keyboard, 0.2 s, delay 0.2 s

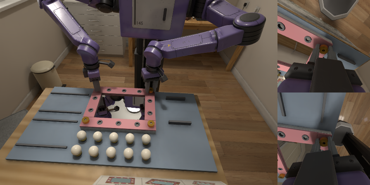R -202 514 564, 0 100 0, -30 0 96, 27. L 74 513 552, 0 100 -1, 96 0 27, 29. Base. Camera 1398, 2 70 72, 100 -3 0

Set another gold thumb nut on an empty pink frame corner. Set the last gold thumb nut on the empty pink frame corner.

R> e6 x7 L> e10 x9
